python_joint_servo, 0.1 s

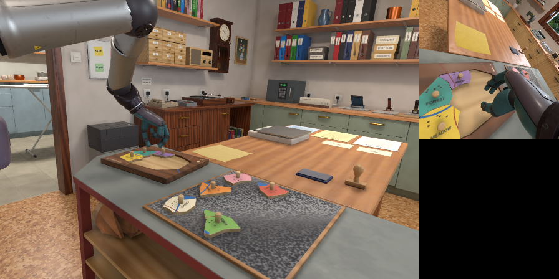R joints 18 74 60 87 -107 75 118, 634 92 88, 1 1 -100, 71 -71 0, 27, tips 15 26 125, 24 68 125, 6 68 126, -10 41 66, -21 39 60. Torso joints 695. Camera -14 -565 330, 82 53 -24, 55 -83 5
arm.servo_j([0.321, 1.285, 1.043, 1.517, -1.871, 1.313, 2.068])
arm.gripper.move(0.027)
arm.move_thumb(0.015, 0.026, 0.125)
arm.move_index(0.024, 0.068, 0.125)
arm.move_middle(0.006, 0.068, 0.126)
arm.move_ring(-0.010, 0.041, 0.066)
arm.move_little(-0.021, 0.039, 0.060)
torso.move(0.695)

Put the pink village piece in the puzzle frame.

arm.servo_j([0.429, 1.266, 1.036, 1.509, -1.860, 1.282, 2.024])
arm.move_thumb(0.015, 0.027, 0.125)
torso.move(0.694)
